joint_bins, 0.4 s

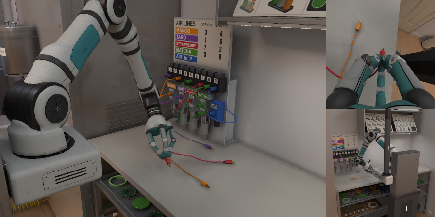R joints -27 45 104 -34 68 -92, 481 65 96, -18 -67 -72, -82 50 -26, 7, tips 0 -12 148, 9 -3 147, 5 9 146, -6 10 148, -8 -3 146. Torso joints 764. Base. Camera -85 -710 594, 55 77 -32, 81 -58 0

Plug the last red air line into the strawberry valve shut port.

109 129 130 98 126 113 1 128 128 128 128 128 128 128 128 128 128 128 128 128 128 128 128 128 128 128
